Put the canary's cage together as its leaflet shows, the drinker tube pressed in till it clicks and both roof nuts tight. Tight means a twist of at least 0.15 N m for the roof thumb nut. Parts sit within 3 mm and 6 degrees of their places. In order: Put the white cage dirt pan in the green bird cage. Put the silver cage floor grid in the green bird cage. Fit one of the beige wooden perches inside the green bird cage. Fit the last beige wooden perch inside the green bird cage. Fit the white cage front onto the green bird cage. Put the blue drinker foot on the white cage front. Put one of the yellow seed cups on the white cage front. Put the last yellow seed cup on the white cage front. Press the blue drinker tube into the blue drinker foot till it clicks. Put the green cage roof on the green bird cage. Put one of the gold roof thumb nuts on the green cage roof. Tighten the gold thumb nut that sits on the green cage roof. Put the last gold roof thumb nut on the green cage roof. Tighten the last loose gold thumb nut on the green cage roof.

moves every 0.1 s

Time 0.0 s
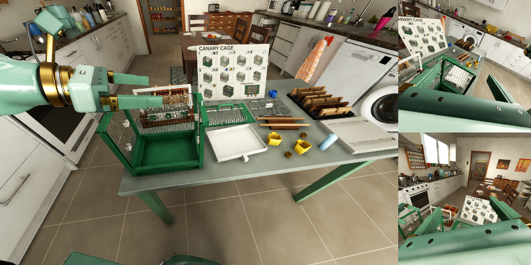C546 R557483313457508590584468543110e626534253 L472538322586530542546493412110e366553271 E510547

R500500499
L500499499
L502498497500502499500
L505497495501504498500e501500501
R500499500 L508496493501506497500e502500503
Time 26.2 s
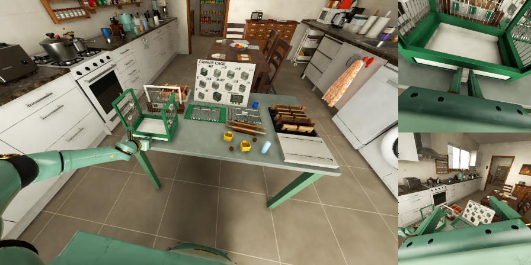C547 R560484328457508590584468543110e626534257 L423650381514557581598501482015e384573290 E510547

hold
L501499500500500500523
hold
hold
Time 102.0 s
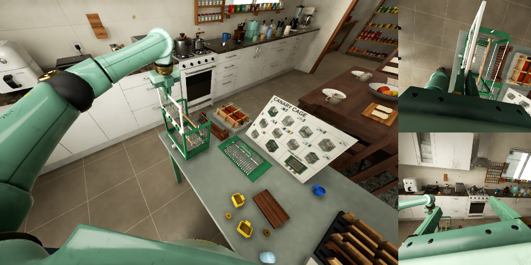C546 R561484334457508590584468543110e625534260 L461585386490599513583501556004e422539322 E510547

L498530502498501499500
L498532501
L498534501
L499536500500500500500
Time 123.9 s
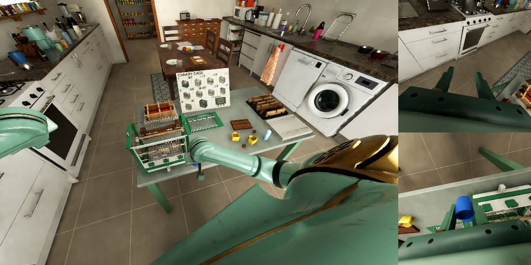C547 R489646338487593534406499467035e568605302 L361583324427557538547500588049e375548236 E467547

R438507485
R439506491
R445503498
R454500502501500501500e457495505
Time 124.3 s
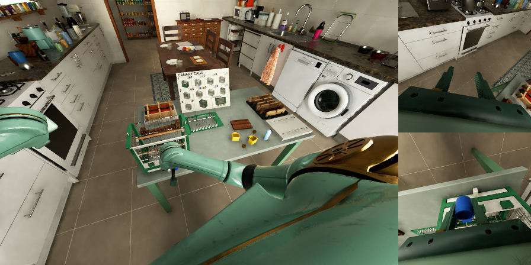C547 R465648335488593534405500467035e543609301 L362583324427557538547500588049e375548236 E467547

R467498503e469493506
R478498503e480495504
R489499502e490497502
Re497499501
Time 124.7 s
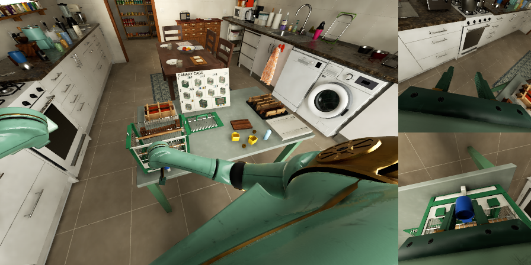C547 R456648336487593535405499467035e533607302 L361583324427557538547500588049e375548236 E467547

R501499500
hold
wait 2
R500500501
R499501503
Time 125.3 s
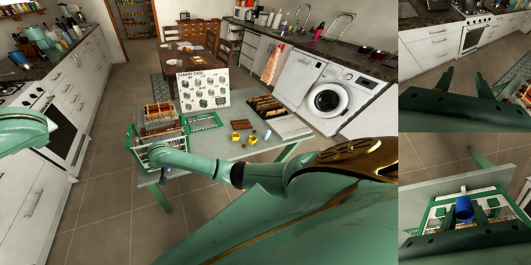C547 R456648336487593535405499467035e533607303 L361583324427557538547500588049e375548236 E467547

R499501505
R499501505
R499501505
R499501505
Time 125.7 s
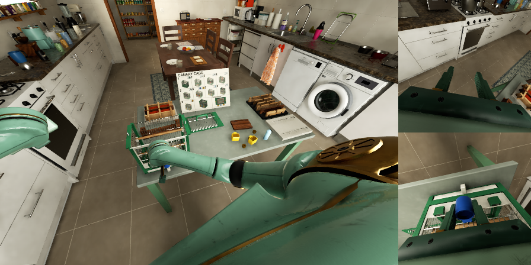C547 R456648338487593535405499467035e533606304 L361583324427557538547500588049e375548236 E467547

R499501505
R498500505
R498500506
R499500506
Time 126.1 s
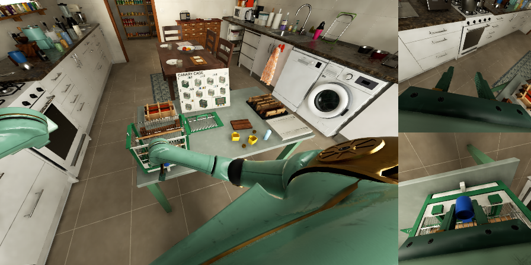C547 R455649341487593535406499467035e532605305 L361583324427557538547500588049e375548236 E467547

R499500504
R500499500
hold
hold
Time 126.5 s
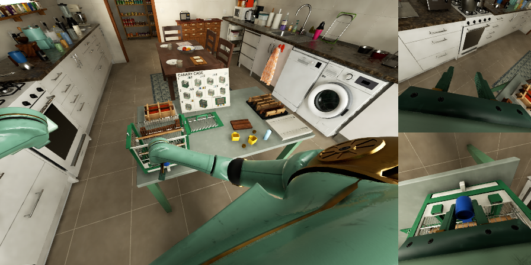C547 R455649341487593534406499467035e532605305 L361583324427557538547500588049e375548236 E467547

hold
hold
hold
R501501500
R501503500
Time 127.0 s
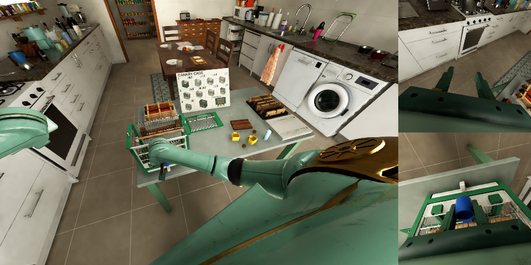C547 R455649341487593535405499467035e532605305 L361583324427557538547500588049e375548236 E467547

R501505500501500500500
R501505500
R501506500
R500506500
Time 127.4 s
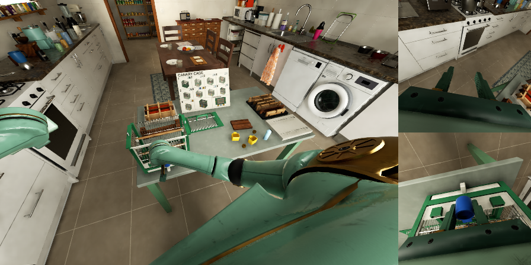C547 R455652341487593535406499467035e532605305 L361583324427557538547500588049e375548236 E467547

R500506500
R500506500
R501505500
R501506500
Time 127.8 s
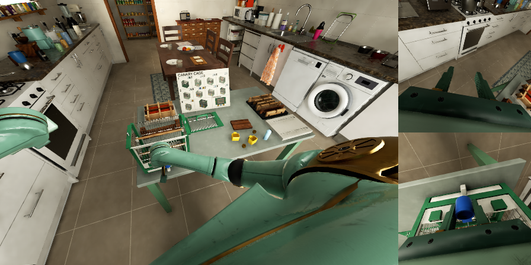C547 R455654341487593535406499467035e532606305 L361583324427557538547500588049e375548236 E467547

R500506500
R500506500
R500504500
hold
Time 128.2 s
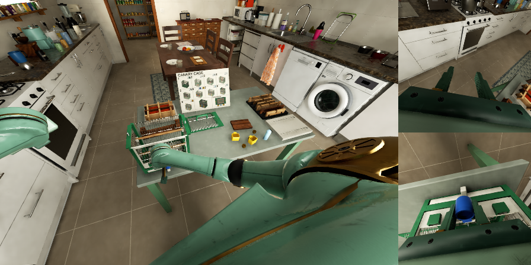C547 R455656341487593535406499467035e532606304 L361583324427557538547500588049e375548236 E467547

hold
hold
R500500500500500500515
hold
hold
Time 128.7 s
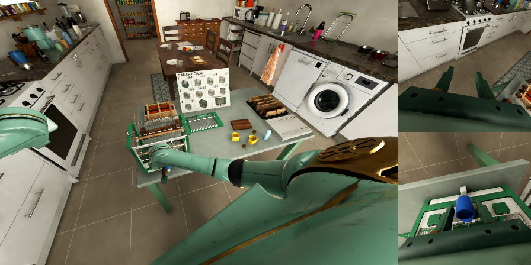C547 R455657341487593535406499467050e532606304 L361583324427557538547500588049e375548236 E467547

hold
R501496498
R502486494
R504475491
R507464488501499500500
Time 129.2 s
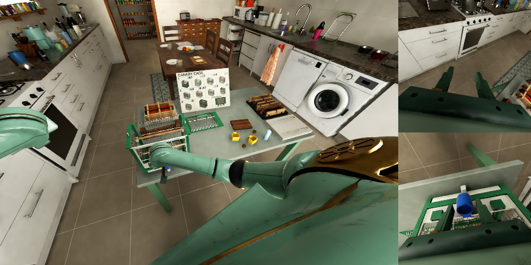C547 R456651339487593535406499467050e533606303 L361583324427557538547500588049e375548236 E467547

R516460487502495497505e509504496
R532462489505485492500
R548468492509477487500
R556474496510472484500
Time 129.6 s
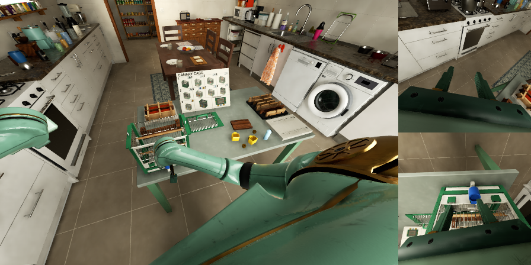C547 R468636334488591540414510450055e543608302 L361583324428557538547500588049e375548236 E467547

R558479500510470482500
R556485506510470481500e553483520
R553491510510470480504
R551496514509470479500
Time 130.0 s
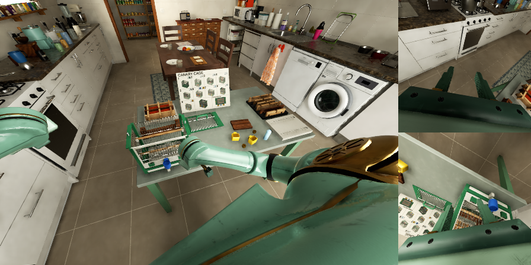C547 R488629335491587548443535426055e564602309 L361583324427557538547500588049e375548236 E467547

R550499518508470479505
R548502521508471478500
R546505522507471478500
R545506523507471478500
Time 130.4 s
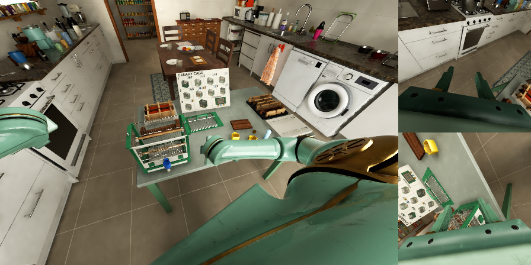C547 R510630344495583556498556417062e585586316 L361583324427557538547500588049e375548236 E467547

R545505524506472478504
R544506524505472477500
R543508525505472476500
R542512527505473476500
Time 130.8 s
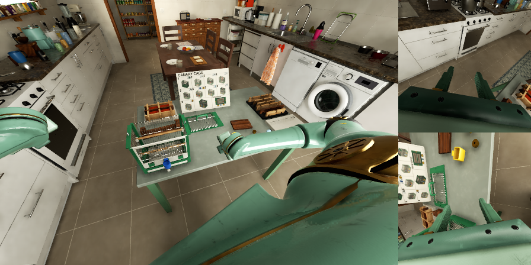C547 R528633354497579561549555432066e599568317 L361583324427557538547500588049e375548236 E467547

R540515531504473476504
R538519535503473475500
R536523538502473475500
R533528541502474476500
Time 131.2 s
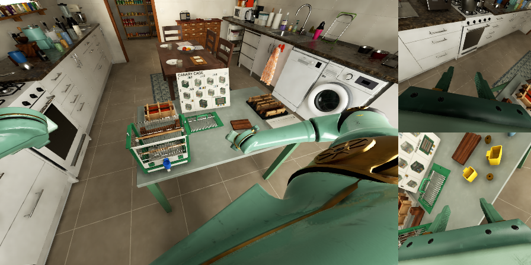C547 R545641369500576565586533461070e603560317 L361583324427557538547500588049e375548236 E467547

R529529541502476478504
R524526536501480481500
R518521529500484484500
R512516521500489489500
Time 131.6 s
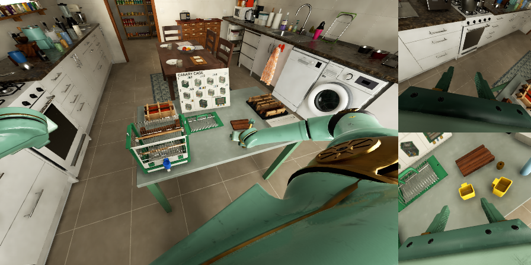C547 R555652384502575566599506490074e601564318 L361583324427557538547500588049e375548236 E467547

R506510513501493493500
R503504505
hold
hold
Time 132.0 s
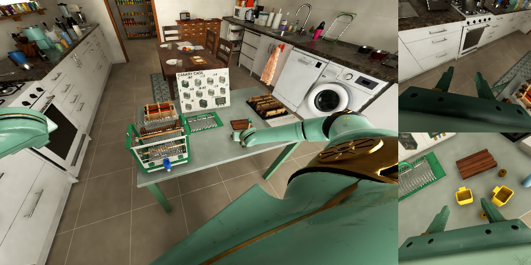C547 R557655387503574567600500496074e599566319 L361583324427557538547500588049e375548236 E467547

R499500500
hold
hold
R500509505500499500496
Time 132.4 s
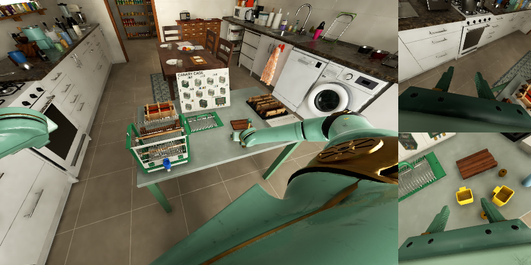C547 R557655388502574567600500496071e599566319 L361583324427557538547500588049e375548236 E467547

R500518512499497500491
R500525517499497500500
R500525518500497500500
R500522516
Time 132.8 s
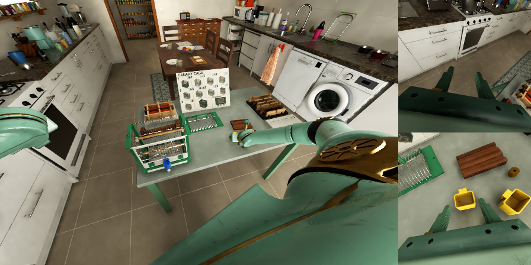C547 R557665395500575566600500500065e593573320 L361583324427557538547500588049e375548236 E467547

R500517514500499500500
R500513511
R500510508
R500505504
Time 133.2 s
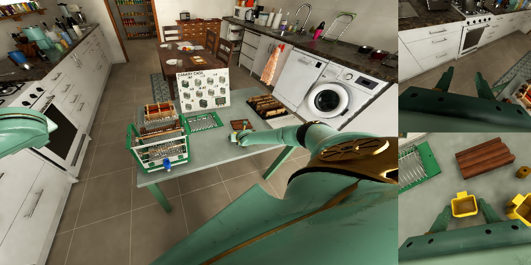C547 R557671399499575566600500501065e587578321 L361583324427557538547500588049e375548236 E467547

hold
hold
R500499500500500500460
R500500500500500500460
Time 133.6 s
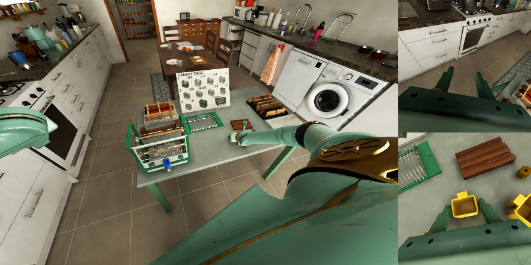C547 R557671400499575566600500501050e587578322 L361583324427557538547500588049e375548236 E467547

R500500500500500500460
R500500499500500500490
R500499499500500500490
R500492500500500500490
R501484500
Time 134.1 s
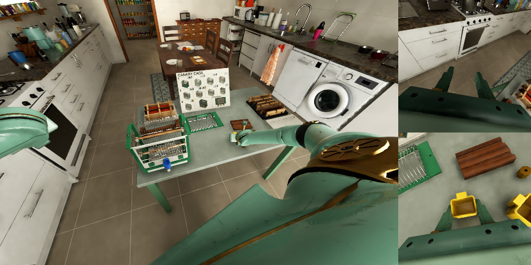C547 R557670399499575566600500501048e587577322 L361583324427557538547500588049e375548236 E467547

R501478500
R500478500
R500481500
R500487500
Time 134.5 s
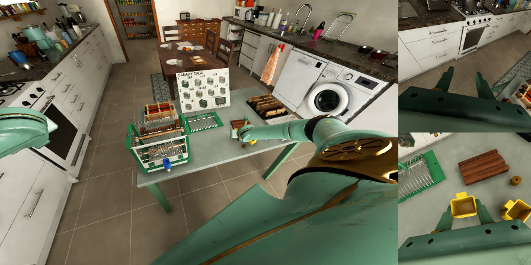C547 R557661399499575566600500501048e592571322 L361583324427557538547500588049e375548236 E467547

R500493500
hold
hold
hold
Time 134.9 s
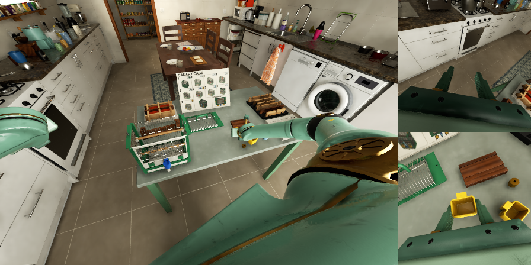C547 R557660399499575566600500501048e592570322 L361583324427557538547500588049e375548236 E467547

R493498489500499500500
R485497476500498500500
R477496463501497500500e508496495
R470496454501495500500
